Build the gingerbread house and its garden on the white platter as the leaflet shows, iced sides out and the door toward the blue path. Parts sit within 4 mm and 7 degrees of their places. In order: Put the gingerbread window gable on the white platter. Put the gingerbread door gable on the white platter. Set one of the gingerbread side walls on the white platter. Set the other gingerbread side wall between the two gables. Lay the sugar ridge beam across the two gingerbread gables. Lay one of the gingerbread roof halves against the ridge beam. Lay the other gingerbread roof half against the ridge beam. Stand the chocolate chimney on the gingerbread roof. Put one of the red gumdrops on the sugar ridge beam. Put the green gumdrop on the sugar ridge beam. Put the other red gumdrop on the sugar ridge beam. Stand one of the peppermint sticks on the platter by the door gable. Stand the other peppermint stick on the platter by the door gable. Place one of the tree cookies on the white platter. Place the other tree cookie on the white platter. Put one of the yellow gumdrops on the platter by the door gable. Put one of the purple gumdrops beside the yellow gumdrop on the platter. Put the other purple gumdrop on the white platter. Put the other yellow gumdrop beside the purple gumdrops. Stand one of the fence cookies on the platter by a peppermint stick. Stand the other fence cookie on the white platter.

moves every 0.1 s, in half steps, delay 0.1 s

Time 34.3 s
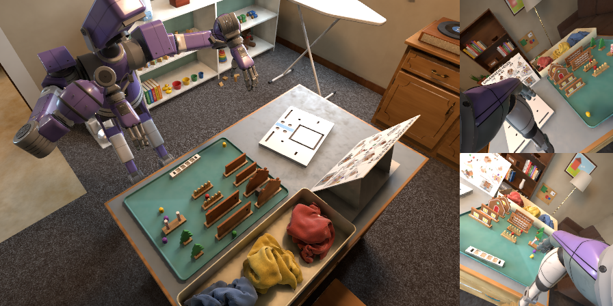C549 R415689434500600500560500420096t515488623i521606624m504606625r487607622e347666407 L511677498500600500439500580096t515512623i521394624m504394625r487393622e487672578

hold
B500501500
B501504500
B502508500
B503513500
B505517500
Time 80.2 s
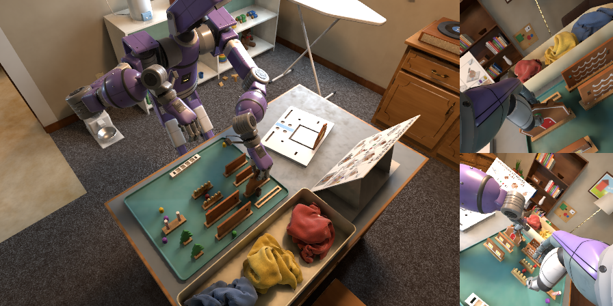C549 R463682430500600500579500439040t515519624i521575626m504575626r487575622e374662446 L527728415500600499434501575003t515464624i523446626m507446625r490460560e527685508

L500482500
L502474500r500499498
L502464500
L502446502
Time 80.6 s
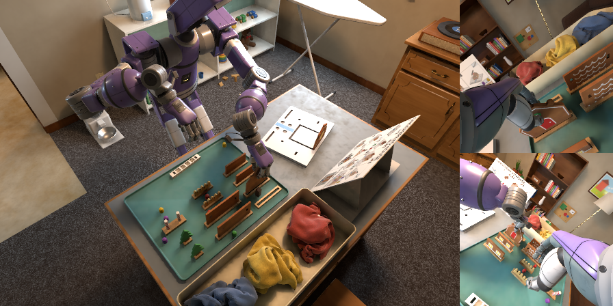C549 R463682430500600500579500439040t515519624i521575626m504575626r487575622e374662446 L527723415500600499434501575003t515464624i523446626m507446625r490459557e528683508

L503430507r500499499
L515430521502498502500
L526442537504496503500
L538466551503496505500e549490532
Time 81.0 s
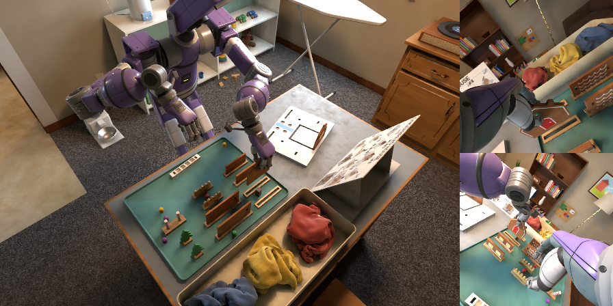C549 R463682430500600500579500439040t515519624i521575626m504575626r487575622e374662446 L528710417500600499434500575003t515464624i523446626m507446625r490457556e530678508

L543484560503494505500
L544496564504494503500
L543500562504494503500
L543502562503494505500
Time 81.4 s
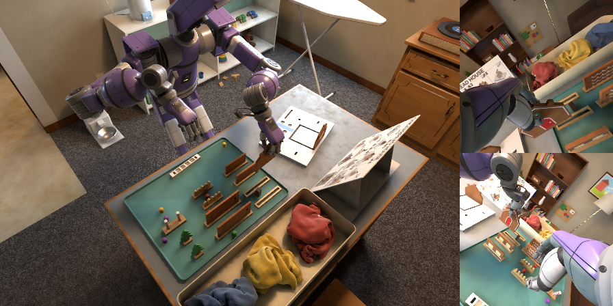C549 R463682430500600500579500439040t515519624i521575626m504575626r487575622e374661447 L537706429497600501431497572003t515464624i523446626m507446625r490457555e541678516

L542502564505494505500
L542502564505494505500
L540500563504492503500e538504553
L542500566504492503500
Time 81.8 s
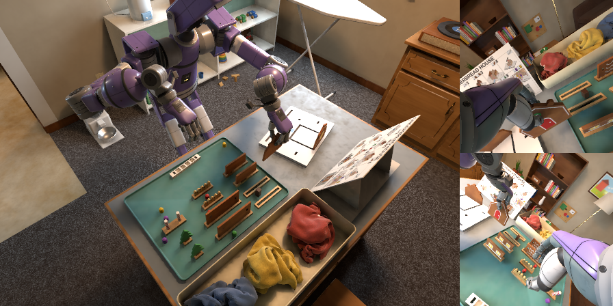C549 R463682430500600500579500439040t515519624i521575626m504575626r487575622e374661447 L545706443494600503428494569003t515464624i523446626m507446625r490457555e550681527

L540500565505494505500
L544498568505494505500
L544496566504494503500
L546498566504494503500
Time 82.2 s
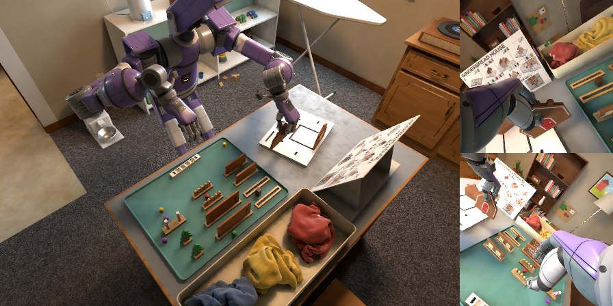C549 R463682430500600500579500439040t515519624i521575626m504575626r487575622e374661447 L554706457492600505425490565003t515464624i523446626m507446625r490457555e557682539

L546500566505494505500
L544498566505494505500e523494560
L544498564503494505500
L545502562504494503500
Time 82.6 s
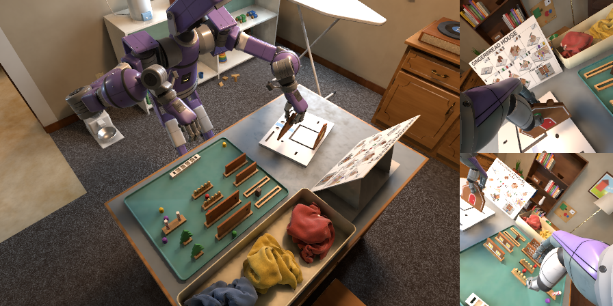C549 R463682430500600500579500439040t515519624i521575626m504575626r487575622e374662447 L564706471489599508422486561003t515464624i523446626m507446625r490457555e562682552

L547512562504494503500
L544526556504494503500
L540540551
L532550538502498502500
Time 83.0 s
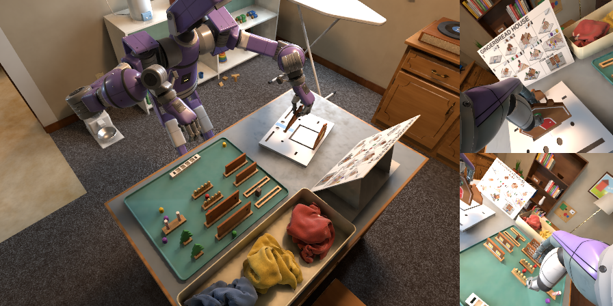C549 R463682430500600500579500439040t515519624i521575626m504575626r487575622e374662446 L573708484486599509420484557003t515464624i523446626m507446625r490457555e564683564

L526552525
L520546515
L513538510
L507526507
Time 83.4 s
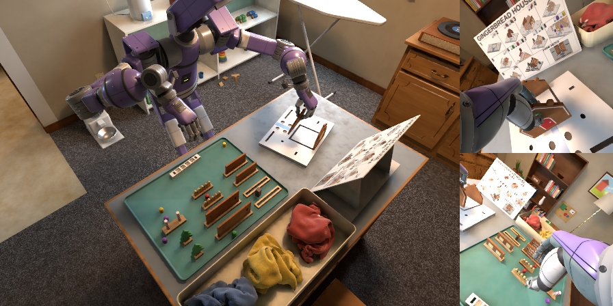C549 R463682430500600500579500439040t515519624i521575626m504575626r487575622e374662446 L579718490485598510420482557003t515464624i523446626m507446625r490457555e564686573

L503514505
hold
L500502500
hold
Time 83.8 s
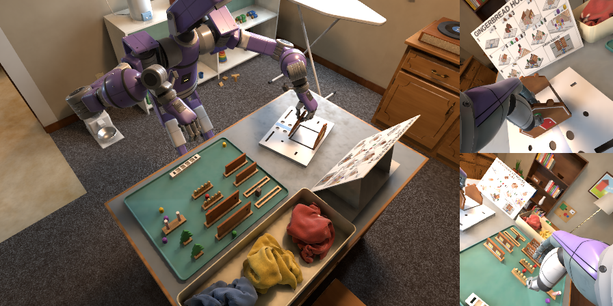C549 R463682430500600500579500439040t515519624i521575626m504575626r487575622e374662446 L580722491485598510420482557003t515464624i523446626m507446625r490457555e564687574

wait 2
Le502492502
L498502500
L500504500498498498500
L500506498
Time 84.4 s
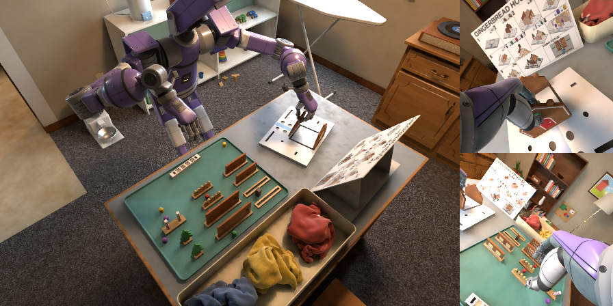C549 R463682430500600500579500439040t515519624i521575626m504575626r487575622e374661446 L580722491485598509419483557003t515464624i523446626m507446625r490457555e564686575

L500506498496500497500
L498508500
L498508500498498500500
L500506500498498500500
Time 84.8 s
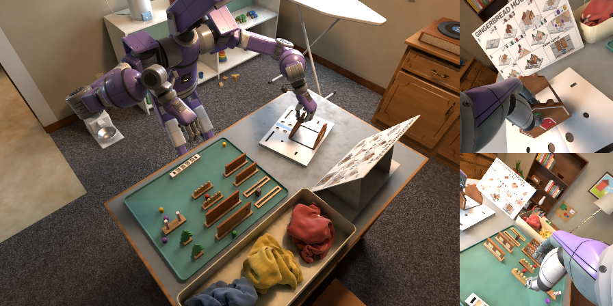C549 R463682430500600500579500439040t515519624i521575626m504575626r487575622e374661447 L580724491487599508419485557003t515464624i523446626m507446625r490457555e564687576

L502506498
L505504497
L505502497498500498500
L503502496
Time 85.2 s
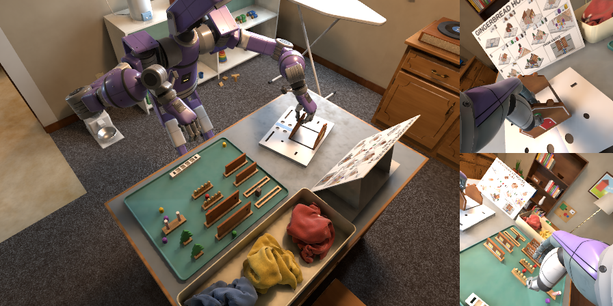C549 R463682430500600500579500439040t515519624i521575626m504575626r487575622e374661447 L580725490487599507418486556003t515464624i523446626m507446625r490457555e563687576

L500502500498500498500
L496502501497500495500
L493502503495500493500
L491502503495500493500
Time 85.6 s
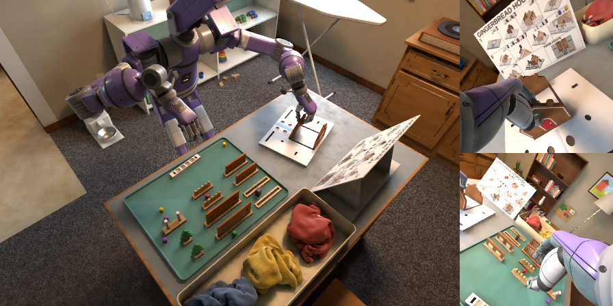C549 R463682430500600500579500439040t515519624i521575626m504575626r487575622e374661447 L580725490490599505418489556003t515464624i523446626m507446625r490457555e563688577

L491504503495500493500
L491506503495500493500
L500500500500500500500
hold
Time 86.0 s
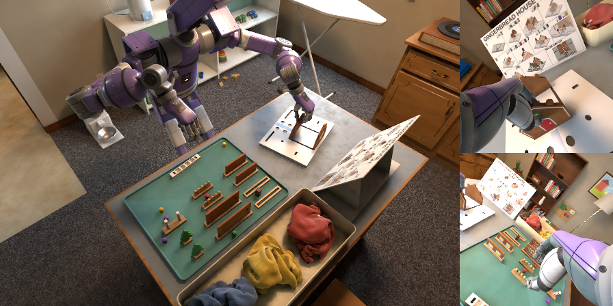C549 R463682430500600500579500439040t515519624i521575626m504575626r487575622e374661447 L579725491495600501418495556003t515464624i523446626m507446625r490457555e563688579

L503500496502500502500
hold
L500498500
hold
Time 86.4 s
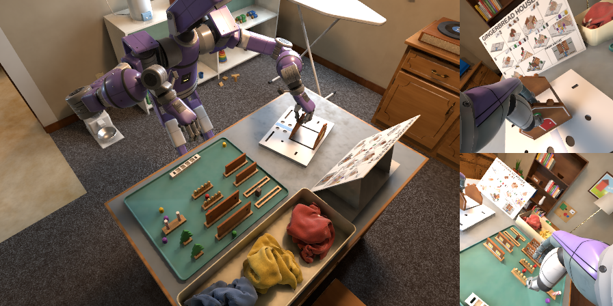C549 R463682430500600500579500439040t515519624i521575626m504575626r487575622e374661446 L580726491493600502418493556003t515464624i523446626m507446625r490457555e563688579

hold
hold
L498500502498500498500
L495500505495500495500t503485494m498508496
L495500507493500493500
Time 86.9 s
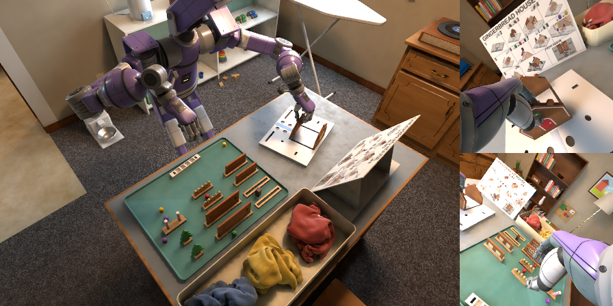C549 R463682430500600500579500439040t515519624i521575626m504575626r487575622e374661447 L579725491494600502418494556003t515464624i523446626m507446625r490457555e563688579

L495500505493500493500
L493502505495500495500
L493504505495500495500t503484495m500507497
L495504503495500493500
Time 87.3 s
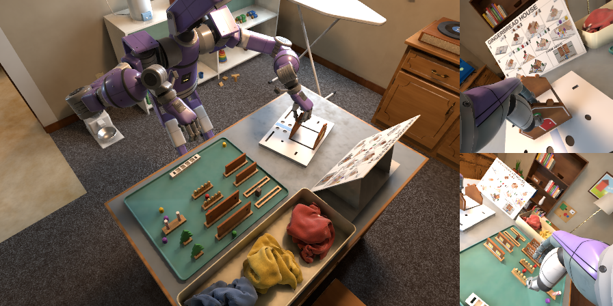C549 R463682430500600500579500439040t515519624i521575626m504575626r487575622e374661447 L578726492499600497418501557003t515464623i523446626m505446625r490457555e563688582

L495506503
L495506503499500496500
L498508502498500498500
L498508500498500498500
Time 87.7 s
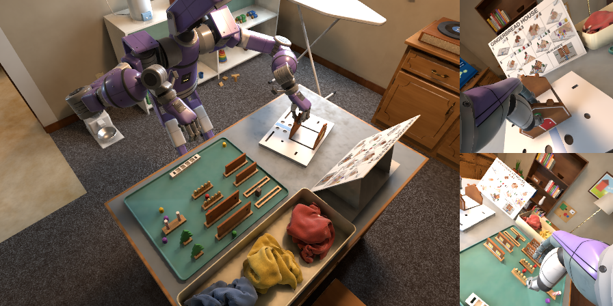C549 R463682430500600500579500439040t515519624i521575626m504575626r487575622e374661447 L578727492502600495418505556003t516464624i523446626m506446625r490457555e562689584

L500506500
L500504500
hold
hold
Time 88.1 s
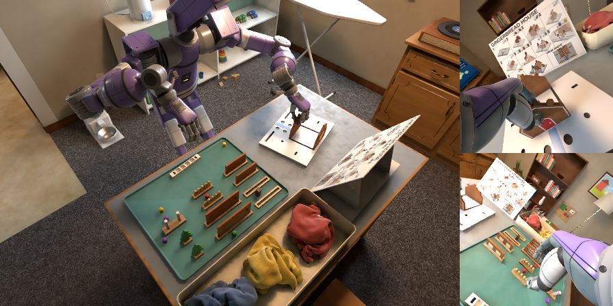C549 R463682430500600500579500439040t515519624i521575626m504575626r487575622e374661447 L577728492504600494418507556005t515465624i524445626m506445625r490457555e562689585

Lt501491497i499505498m500504498
Lt500498500i500501500m500501500
Lt500501500i500499500m500499500
Lt500501500i500498500m500498500
Lt500502500i500498500m500498500
Lt500502500i500497500m500497500
L500502500t500507500i500491500m500492500r500501503
Lt500509500i500488500m500489500r500502506
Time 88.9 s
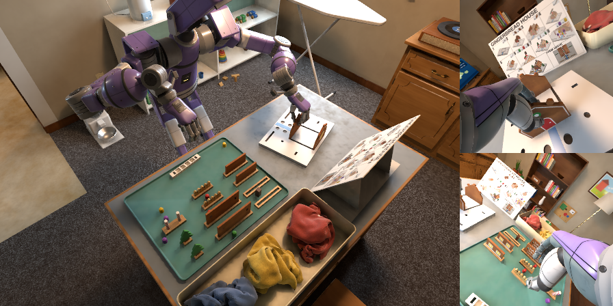C549 R463682430500600500579500439040t515519624i521575626m504575626r487575622e374661447 L578728492504600494418506556010t515467624i524442626m506442625r490457555e562689585

Lt500507500r500503507
Lt500503500r500501506
Li500499499r500500505
hold
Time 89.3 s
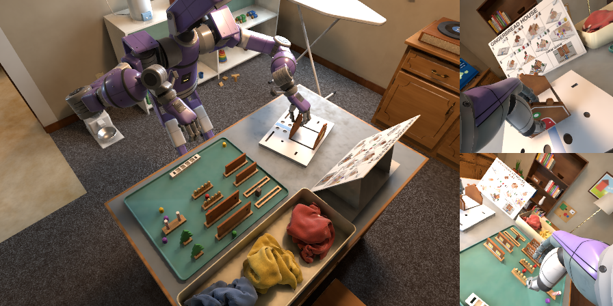C549 R463682430500600500579500439040t515519624i521575626m504575626r487575622e374661447 L577728492504600494418506556028t515475624i524431626m506432625r490460563e562689585

L500496500
L498486500
L498470500t500501500i500499500m500499500
L500452500
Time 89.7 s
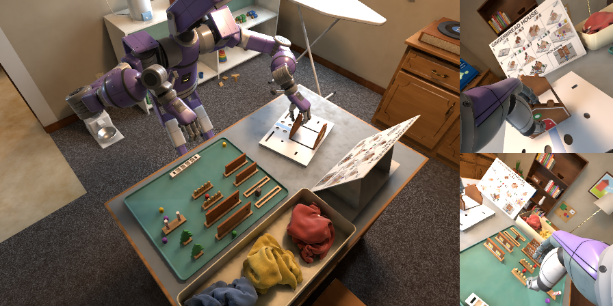C549 R463682430500600500579500439040t515519624i521575626m504575626r487575622e374661447 L577726492504600494418507557028t515475624i524432625m506432625r490459566e562689585

L498434498t500502500i500499500m500498500
L491424492t500501500
L475432482500504500500
L453466466502506498500e504496450
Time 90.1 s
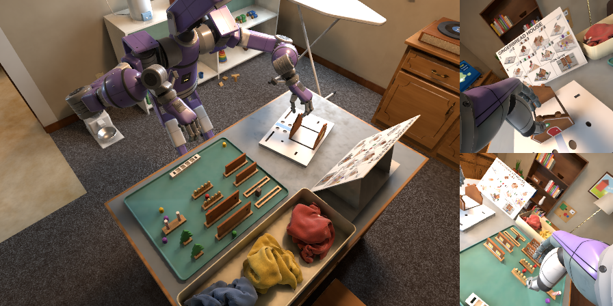C549 R463682430500600500579500439040t515519624i521575626m504575626r487575622e374661446 L576712491504600494418507557031t515476624i524431625m506430625r490459566e563686582

L435492453504508499500
L428504446506508499500
L426506443506508499500
L428504444504508499500
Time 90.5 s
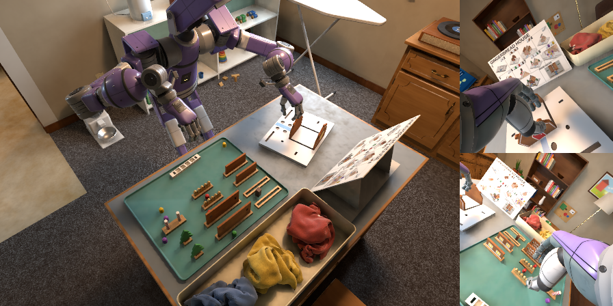C549 R463682430500600500579500439040t515519624i521575626m504575626r487575622e374661447 L562710481504600497421505561031t515476624i524431625m506430625r490459566e563687569

L426504445504510499500e484508422
L426504445504510499500
L428504446504508499500
L426504445504508501500
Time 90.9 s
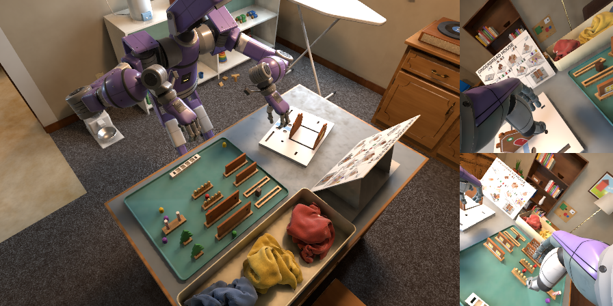C549 R463682430500600500579500439040t515519624i521575626m504575626r487575622e374661446 L547711470505600500426504567031t515476624i524431625m506430625r490459566e560689552

L426506445504510501500
L426506443504510499500e463496427
L426506443504508499500
L427506448504508499500
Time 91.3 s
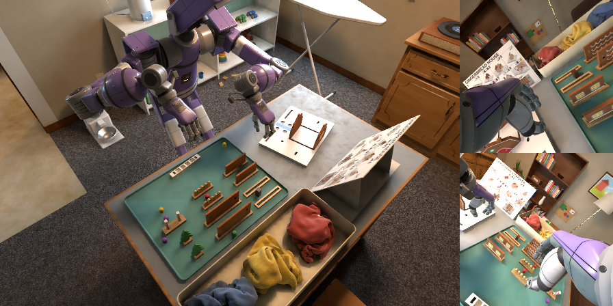C549 R463682430500600500579500439040t515519624i521575626m504575626r487575622e374661446 L531712458506600503430502572031t515476624i524431625m506430625r490459566e552690535

L427510448502508498500
L427520448502506500500e454492444
L433534451502504500500e463478451
L446540459e472476463
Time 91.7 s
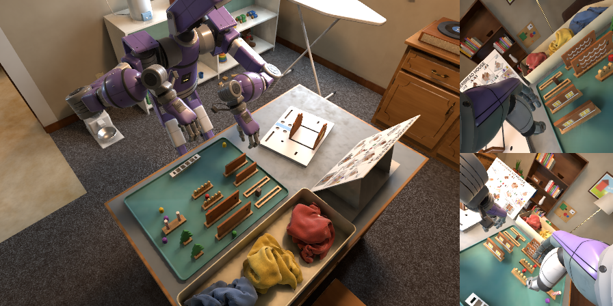C549 R463682430500600500579500439040t515519624i521575626m504575626r487575622e374661446 L515716447507600505434500575031t515476624i524431625m506430625r490459566e542689521

L455544468498502500500
L463538476e473506481
L473532481
L484520489
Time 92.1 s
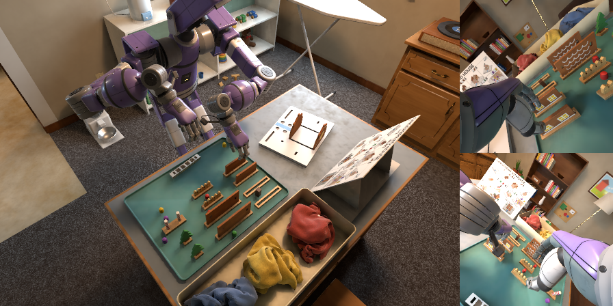C549 R463682430500600500579500439040t515519624i521575626m504575626r487575622e374661447 L507723441507600505434501575031t515476624i524431625m506430625r490459566e535687515

L491512494
L496502497
hold
hold
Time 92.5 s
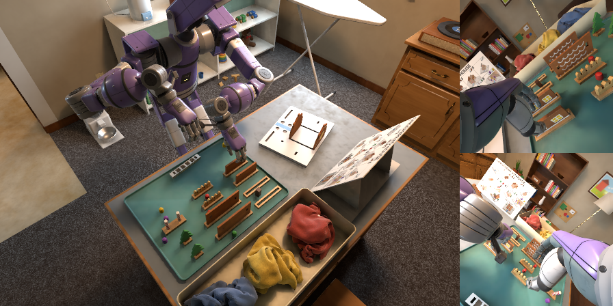C549 R463682430500600500579500439040t515519624i521575626m504575626r487575622e374661447 L504726439507600505434501576031t515476624i524431625m506430625r490459566e533688513

hold
L500506500m500501500
L500512500t500499500i500501500m500502500
L500522500t500496499m500502499
L500528500502500500500t500498500m500502500
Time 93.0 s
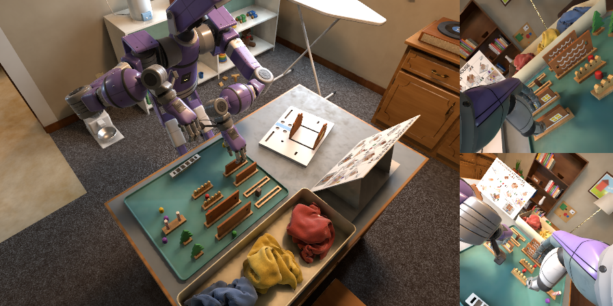C549 R463682430500600500579500439040t515519624i521575626m504575626r487575622e374661447 L504728439507600505434501576030t515476624i524431625m506431625r490459566e533688514

L500536500t500498500m500501500
L500538500t500494499i500502500m500503499r500500498
L500532500t500501500i500500501m500501500r500501500
L500524500t500496499i500501500m500503499r500500499
